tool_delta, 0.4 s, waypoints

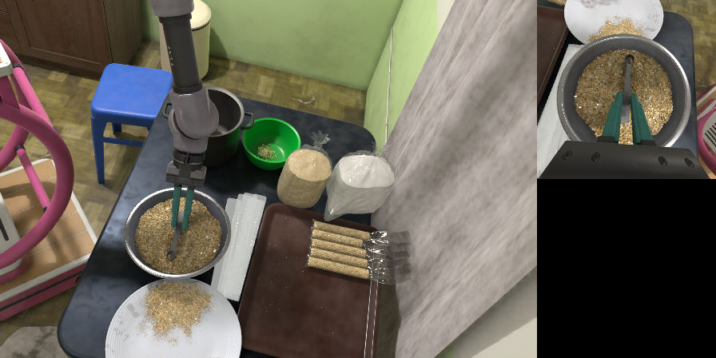R -74 960 583, -7 82 -56, -99 0 12, 14. Camera 1740, 11 79 60, 99 -13 0

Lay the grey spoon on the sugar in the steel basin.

R498500502500500500487
